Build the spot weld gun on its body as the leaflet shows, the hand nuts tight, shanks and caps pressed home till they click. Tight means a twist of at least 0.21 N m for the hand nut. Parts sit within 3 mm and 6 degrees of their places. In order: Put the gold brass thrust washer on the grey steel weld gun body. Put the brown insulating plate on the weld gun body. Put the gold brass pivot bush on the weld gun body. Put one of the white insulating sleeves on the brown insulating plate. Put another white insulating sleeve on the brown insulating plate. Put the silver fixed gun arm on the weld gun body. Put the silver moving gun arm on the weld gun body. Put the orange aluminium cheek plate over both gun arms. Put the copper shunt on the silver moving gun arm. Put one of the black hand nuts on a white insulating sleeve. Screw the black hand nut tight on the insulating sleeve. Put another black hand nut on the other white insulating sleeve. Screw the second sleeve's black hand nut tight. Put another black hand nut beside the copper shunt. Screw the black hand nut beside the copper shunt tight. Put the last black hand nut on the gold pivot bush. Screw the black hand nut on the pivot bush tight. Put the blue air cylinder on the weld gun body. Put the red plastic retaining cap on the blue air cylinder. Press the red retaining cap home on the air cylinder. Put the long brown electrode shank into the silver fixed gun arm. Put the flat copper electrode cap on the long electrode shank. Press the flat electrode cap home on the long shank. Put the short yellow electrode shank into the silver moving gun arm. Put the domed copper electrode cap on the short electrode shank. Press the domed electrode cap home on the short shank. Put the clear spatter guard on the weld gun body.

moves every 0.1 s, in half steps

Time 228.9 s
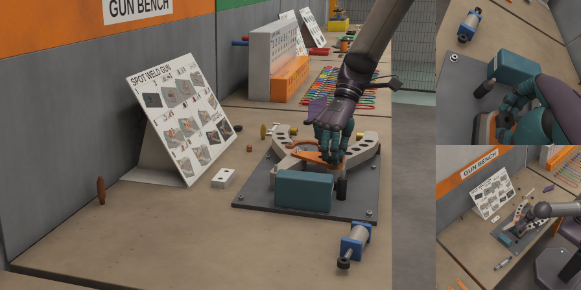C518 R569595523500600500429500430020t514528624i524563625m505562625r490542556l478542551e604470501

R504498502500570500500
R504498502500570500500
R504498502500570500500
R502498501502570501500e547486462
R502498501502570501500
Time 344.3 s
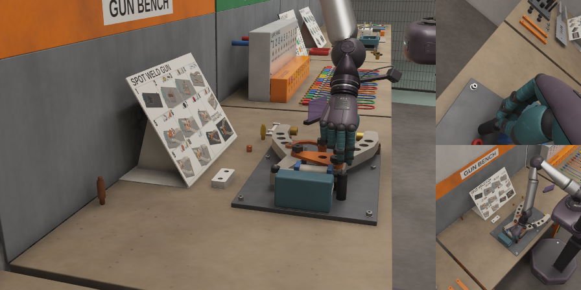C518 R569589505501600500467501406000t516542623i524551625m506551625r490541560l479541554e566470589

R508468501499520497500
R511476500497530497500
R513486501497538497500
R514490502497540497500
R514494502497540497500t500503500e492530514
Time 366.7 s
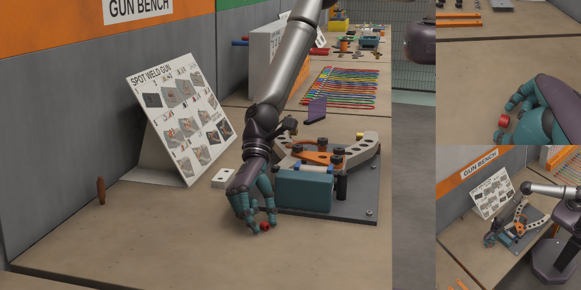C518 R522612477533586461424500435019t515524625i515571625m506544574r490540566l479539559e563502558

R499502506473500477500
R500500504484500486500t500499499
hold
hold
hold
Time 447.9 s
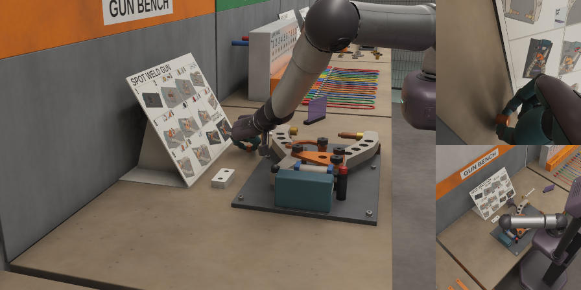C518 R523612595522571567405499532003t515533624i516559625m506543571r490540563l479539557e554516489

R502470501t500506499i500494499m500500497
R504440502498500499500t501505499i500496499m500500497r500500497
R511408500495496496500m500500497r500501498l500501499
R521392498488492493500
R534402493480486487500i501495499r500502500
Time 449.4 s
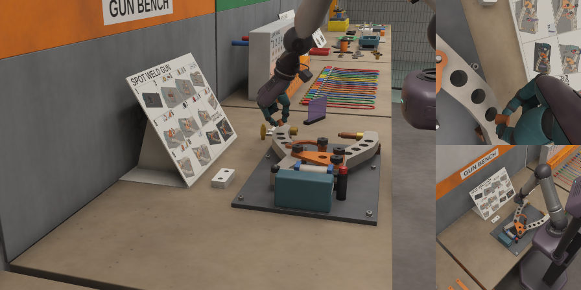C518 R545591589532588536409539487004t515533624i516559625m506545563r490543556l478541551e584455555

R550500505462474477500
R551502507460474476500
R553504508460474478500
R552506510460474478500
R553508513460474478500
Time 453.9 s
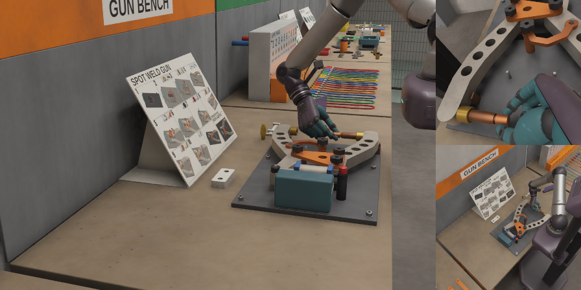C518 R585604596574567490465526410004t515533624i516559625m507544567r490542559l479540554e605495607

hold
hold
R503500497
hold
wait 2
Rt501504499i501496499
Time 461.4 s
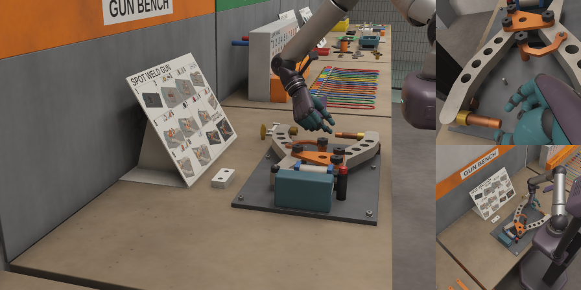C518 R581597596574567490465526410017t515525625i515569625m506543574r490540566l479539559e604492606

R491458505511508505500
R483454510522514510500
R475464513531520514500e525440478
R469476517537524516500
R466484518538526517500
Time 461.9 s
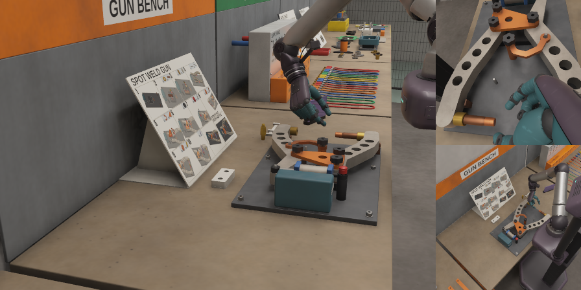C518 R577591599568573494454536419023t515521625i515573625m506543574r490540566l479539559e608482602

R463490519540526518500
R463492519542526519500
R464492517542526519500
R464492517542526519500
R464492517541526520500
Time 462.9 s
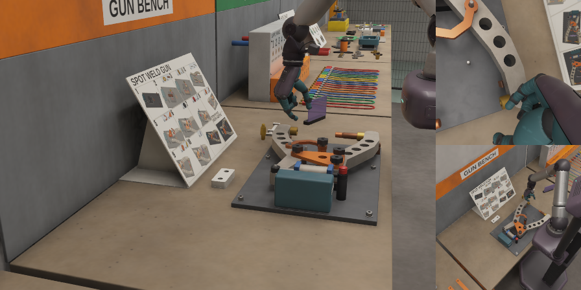C518 R562589607550585518421553469023t515521625i515573625m506543574r490540566l479539559e606462586

R462494516540526518500
R464494517542526519500
R462494516542526519500
R462494516542524519500
R462494516542524519500
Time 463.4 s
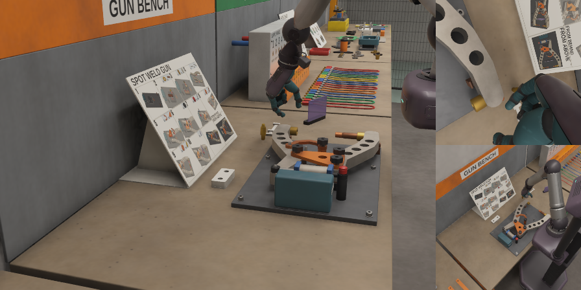C518 R554588612545583533412548500023t515521625i515573625m506543574r490540566l479539559e593457570

R462494516542524519500
R462494516542526519500
R461492520542526519500
R458490521544526519500
R458490521545526518500
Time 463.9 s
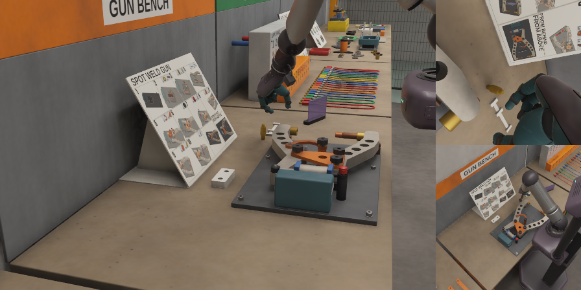C518 R546588616542578547410533527023t515521625i515573625m506543574r490540566l479539559e568465540

R458490521547524518500
R458492521547524518500
R458496521545524518500
R459504519543524517500
R467522516536520514500
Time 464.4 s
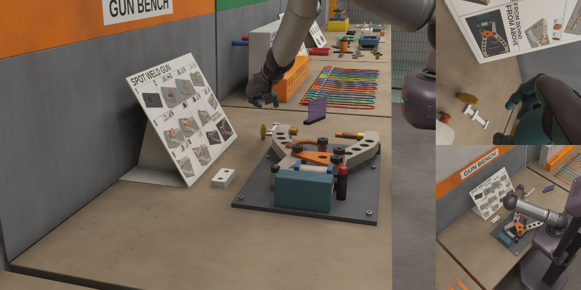C518 R539587620543568559413513548023t515521625i515573625m506543574r490540566l479539559e552494508

R475538511526514511500
R488534508516508507500
R496522505
hold
hold
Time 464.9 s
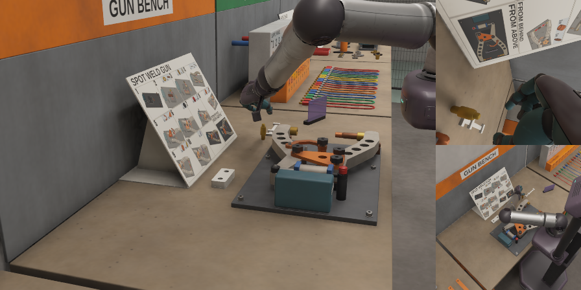C518 R534592622544562565417500556023t515521625i515573625m506543574r490540566l479539559e550514499

hold
hold
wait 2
R503498503
hold
R505498504
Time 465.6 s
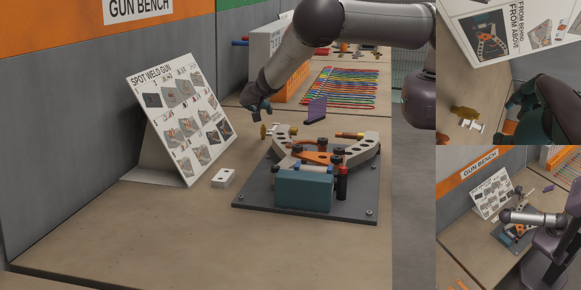C518 R534592622544561566417500556023t515521625i515573625m506543574r490540566l479539559e550515499

R503498503
hold
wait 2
R506518501
R509536500
R509544500
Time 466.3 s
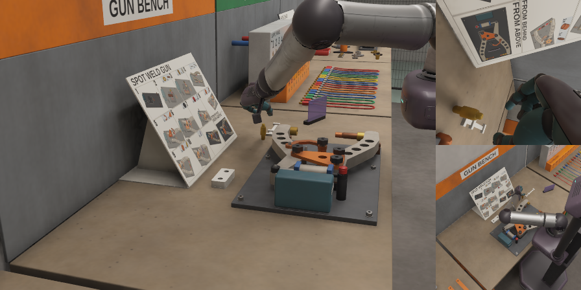C518 R535594622544561566417500556023t515521625i515573625m506543574r490540566l479539559e550517499

R506540501
R504540500
R503544499
R502548501
R502546501
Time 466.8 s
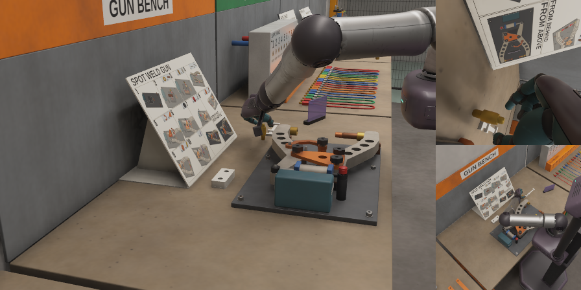C518 R535603622544561566417500556023t515521625i515573625m506543574r490540566l479539559e550526499

R504534502
hold
hold
hold
hold
R502500501t501507500i500495500
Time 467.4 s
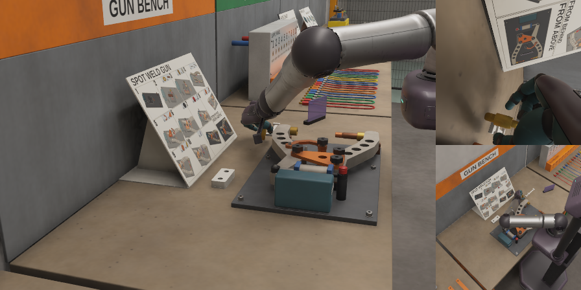C518 R535608622544561566417500556023t515521625i515573625m506543574r490540566l479539559e550530499

hold
Rt500507500i500495500
R502500501t500506500i500495500
Ri500495500
Rt500505500i500495500
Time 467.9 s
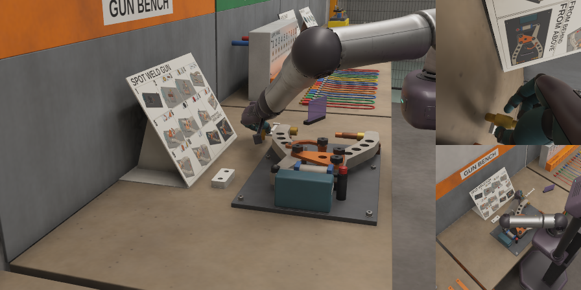C518 R535608622544561566417500556010t515530625i516566626m506543574r490540566l479539559e550530499

Rt500505500i500494500
Rt500505500i500494500
Rt500501499i500498499
Rt500506498i500495498m500500499r500500499
R504500502t501510497i502491497m500500497r500500497l500500498
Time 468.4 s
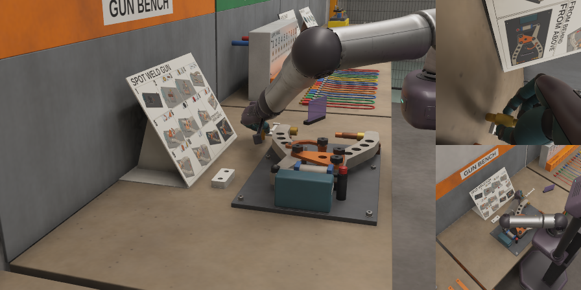C518 R535608622544561566417500556005t515532625i515562625m506543574r490540566l479539559e550530499

Rt501513496i502489497l501500497
Rm500500497r500500497
Ri501489497m500500497r500500497l501501497
Rm500500497r500500497
Rm500500497r500500497l500500498
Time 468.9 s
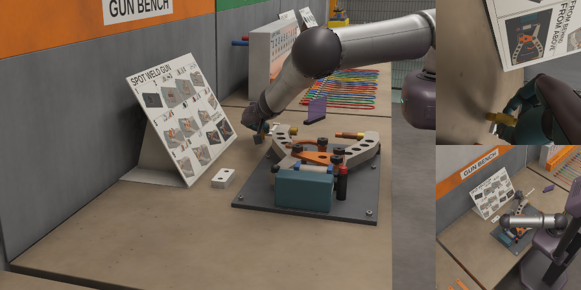C518 R535608622544561566417500556004t515534624i516562625m506544570r490540562l479540555e550530499

R502494501m500500497r500500497l500500498
R502472501
R504446500498502504500m500500497r500501498l500501498
R513430495496508514500
R522430490495514526500m500500497r499501498
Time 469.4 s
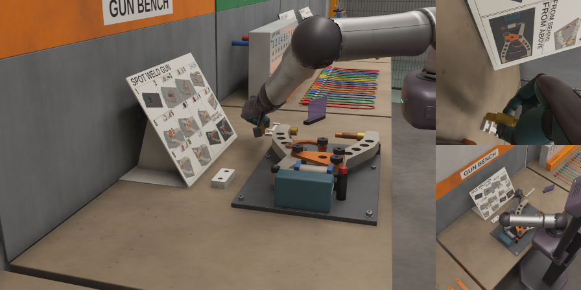C518 R536602622544563565418498557004t515534624i515562626m506544565r491541558l479540552e550523499

R530444487494518534500
R532458486493522541500m500501498r499501499l500501499
R535470485494522543500
R538474484494524543500
R538476484494524543500r500502499
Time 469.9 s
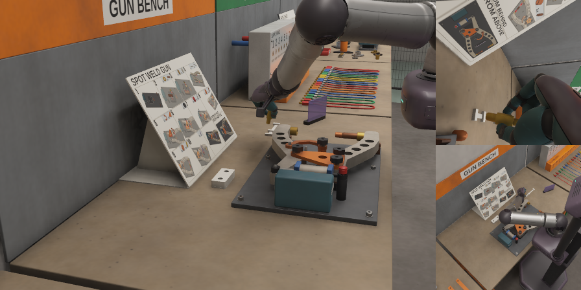C518 R541594619535575557428482567004t515534624i515562626m506545563r490541557l478541551e551513497

R536478483493524545500
R538478484493524545500
R538478484493524545500
R538478484494524543500
R539480482492522542500
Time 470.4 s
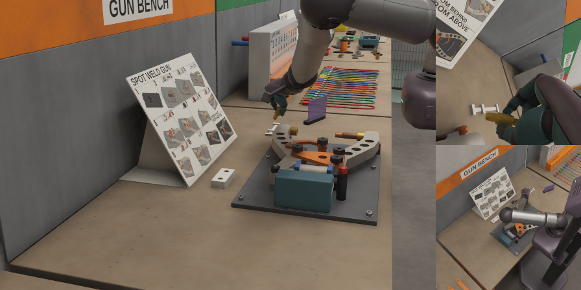C518 R548590614517586548450465580004t515534624i515562626m506545563r490543556l478542551e553505496

R539480482492522542500
R539480482494524543500
R539480482493524545500
R539480482493524545500
R540480485491524544500
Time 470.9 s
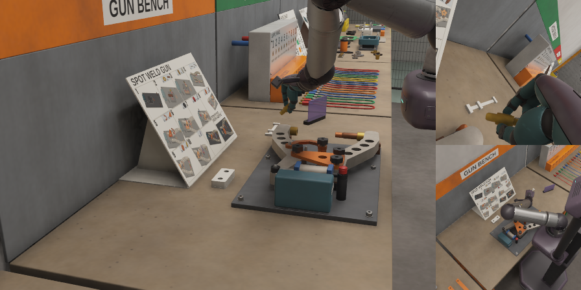C518 R554586610497590543476458587004t515534624i515562626m506545563r490543556l478542551e555496497

R540482485492524542500
R539484482494524543500
R538488479494522543500e509468519
R539492480493522545500e505472524
R539500482491522544500e502478529
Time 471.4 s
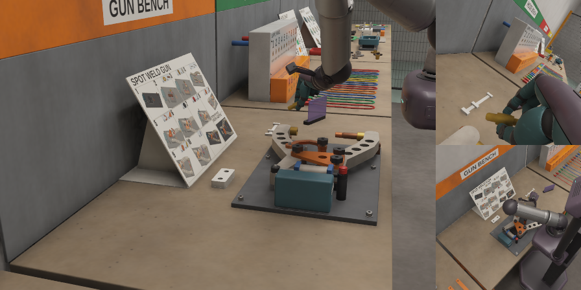C518 R560583606476588541503459591004t515534624i515562626m506545563r490543556l478542551e557488501

R539508482491524544500e496488533
R537518481492524542500e491502535
R537534481494524543500
R534552482493522541500
R530568487494518533500
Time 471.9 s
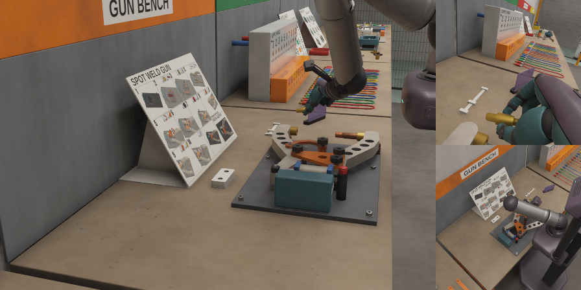C518 R566586603459581542527467591004t515534624i515562626m506545563r490543556l478542551e554489508

R524578491496512524500
R516580494497508516500
R511574496
R507552499
hold
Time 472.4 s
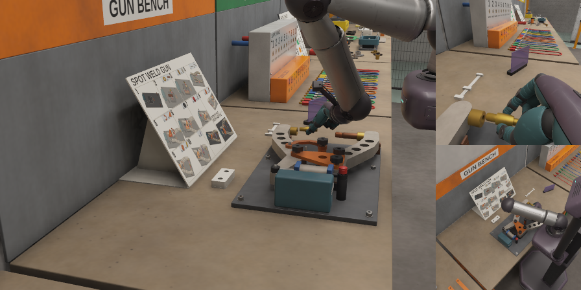C518 R569602601451576543538474589004t515534624i515562626m506545563r490543556l478542551e548505514

R504512500
hold
hold
hold
R498498504499500502500
R494496504501500503500
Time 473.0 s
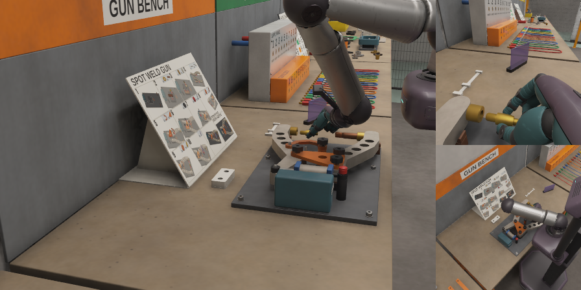C518 R569604601451576543538474589004t515534624i515562626m506545563r490543556l478542551e547507514

R489496506e502500495
R486498507e501498492
R486498507e502498495
R486498507e502496496
R489498506
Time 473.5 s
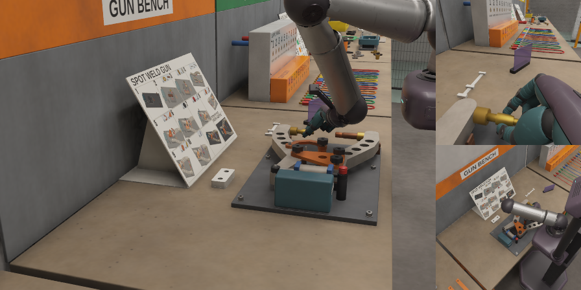C518 R566603602450575543538474589004t515534624i515562626m506545563r490543556l478542551e547506514

hold
hold
hold
hold
hold
hold
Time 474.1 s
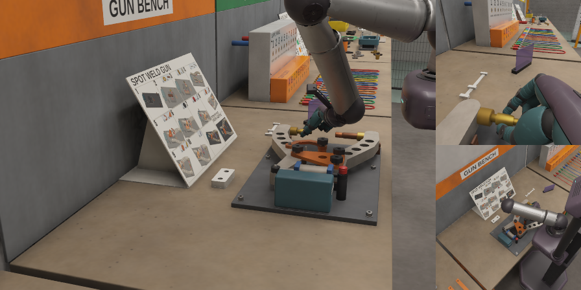C518 R565603603450575543538474589004t515534624i515562626m506545563r490543556l478542551e547506513

R494498504
R486498507t502519493i503480492m500500501r500500501
R483500508t504530487i506471486l500500501
R486500507t504532485i506469484
R486502507t505533485l501500500
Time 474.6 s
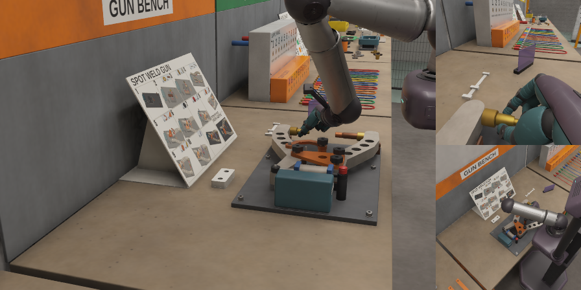C518 R563603603450575544538474589003t514534624i516560625m506545563r490543557l478542552e548505513

R486502507i506470485r500500499l500500499
R486502507m500500499
hold
hold
hold
R497500503
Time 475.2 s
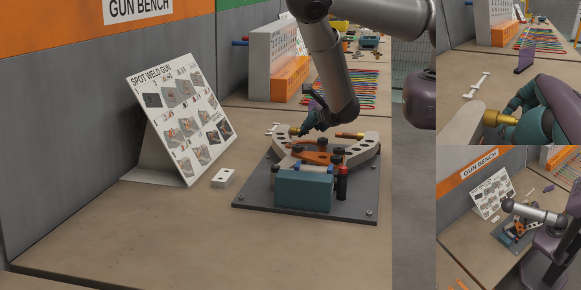C518 R563603603451575544539474588003t513534624i516560625m506545562r490543556l478542551e548505513

R503500499
R510498498t508533484i506471486
R515498496
R515498496
hold
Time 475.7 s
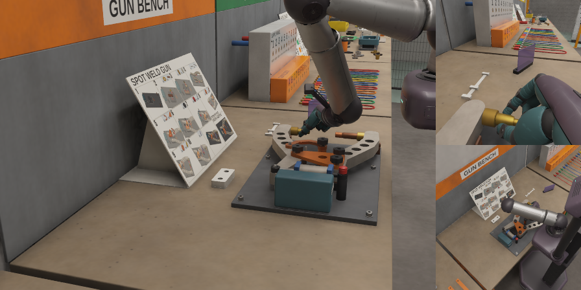C518 R564603603450575544538474589003t515534624i516560625m506545562r490543556l478542551e548505514

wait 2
R504498500t503518494i503484494
R502498501t499500500i500499500
Rt500498500i500502500
Rt500496500i499504500
Rt500490499i499509500m500500502r500499502l500500501
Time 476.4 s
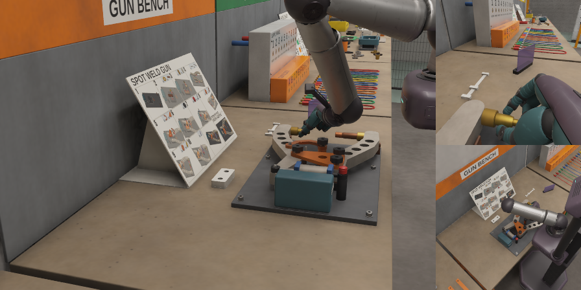C518 R564603603450575544538474589008t515531625i516563625m506545562r490543556l478542551e548505514

Ri499510500m500499507r500497503l501497503
R502494501t500494500i500505500m500499505r500498506l501499504
R502486501t500499500m500500506r500499504l501498504
R502474501m500500506r500500503l501500505
R504464502r500500502
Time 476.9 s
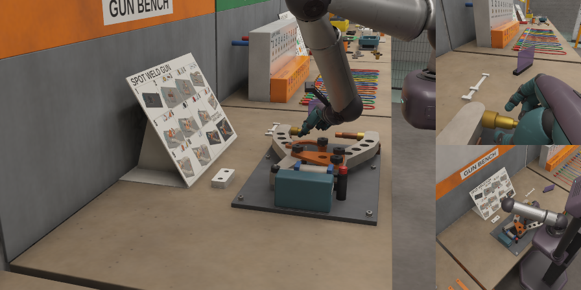C518 R564602603450575543538474589019t515523624i515571625m506544569r490540561l478539555e548503514

R504470502r500500502l500500503
Rr500500502
R502492501m500500501r500500502l500500501
Rr500500502
Rr500500502
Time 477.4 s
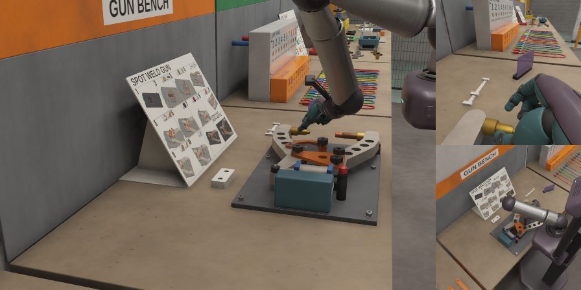C518 R564598603450575543538474589018t515524624i515571625m507543574r490540565l478539559e549499513

hold
R504496502t500499500i500501500
R500480504500494500500e505484502
R499462506498488499500e511464514
R499460513496476498500e508466536
R496470518495464498500
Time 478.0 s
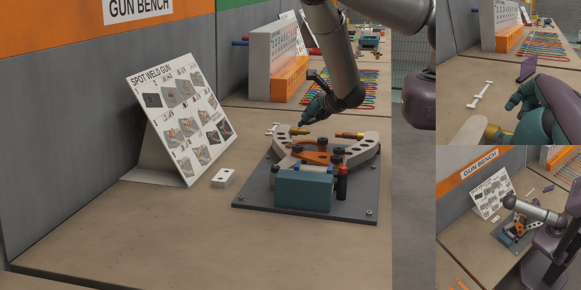C518 R563594603449575541535474590020t515523624i515571625m507543574r490540566l478539559e550495515

R495484522495456498500
R493494521493452497500
R494498519493450497500
R492500518493450497500
R493500521493450497500e496524583
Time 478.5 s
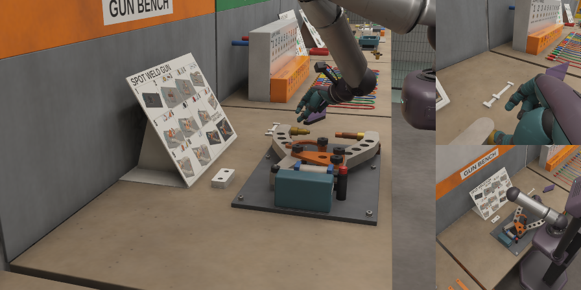C518 R561591607441578519502478597020t515523624i515572625m507543574r490540566l478539559e549495532

R493500521493450497500e498528578
R493500521493450495500e501530572
R493500521493450495500e503530571
R493500521493450495500e505528568
R493500521493450497500e508530567
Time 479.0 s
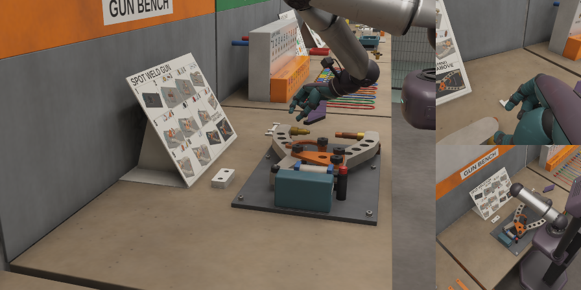C518 R559592610441580497471482594020t515523624i515572625m507543574r490540566l478539559e549500546

R493500521493450497500e509532563
R493502521493450495500e511532559
R492502523493450495500e512532558
R490502522493450495500e510534551
R490500522493450495500e510534546
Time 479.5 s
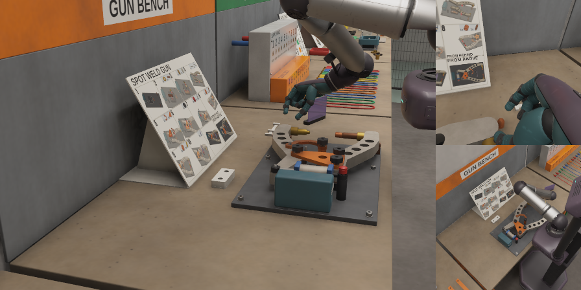C518 R557592614450582472437488577020t515523624i515572625m507543574r490540566l478539559e551507558

R491502520493450495500
R491500520493450495500
R491502520493450497500
R490502522493450497500e523512552
R490502522493452495500e531494558
